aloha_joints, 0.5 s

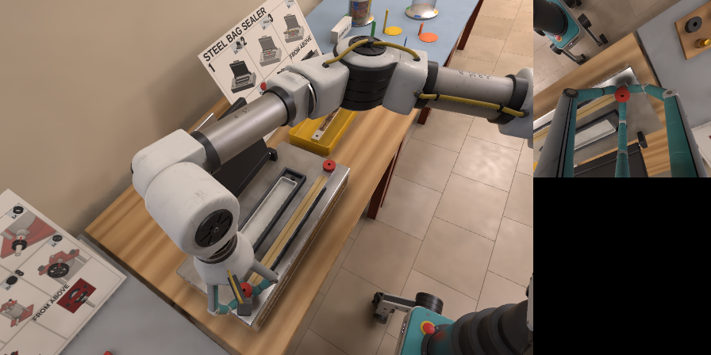R joints 103 -4 -85 68 -85 97 -132, 505 207 965, 0 1 -100, 91 41 0, 24, tips 0 -18 199, 16 9 199, -16 10 199. Torso joints 273. Base. Camera 322 304 1532, 38 -48 -79, -87 -47 -13
[1.799, -0.076, -1.479, 1.182, -1.486, 1.689, -2.299, 0.14, 0.000, -0.018, 0.199, 0.016, 0.009, 0.199, -0.016, 0.010, 0.199, 0.273, 0.000, 0.000, 0.000]

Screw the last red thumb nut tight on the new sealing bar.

[1.818, -0.075, -1.506, 1.183, -1.462, 1.669, -1.029, 0.05, 0.000, -0.010, 0.196, 0.003, 0.003, 0.195, -0.006, 0.001, 0.195, 0.273, 0.000, 0.000, 0.000]
